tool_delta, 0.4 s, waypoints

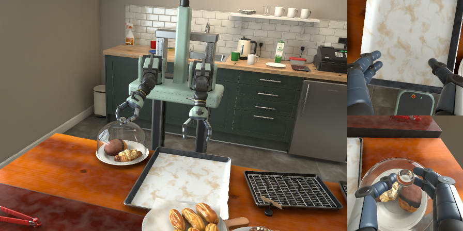R -216 604 1454, -45 58 -68, -89 -19 42, 29, tips 0 -23 145, 12 23 146, -12 22 146. L 146 639 1364, -5 91 -42, -99 0 11, 92, tips 0 55 146, 12 -54 147, -12 -54 147. Camera 811, 2 36 93, 100 -6 0

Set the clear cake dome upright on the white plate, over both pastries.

R496500501500500500485t500507498i500494499m500495499 L500500500t500500500i500499500m500500500
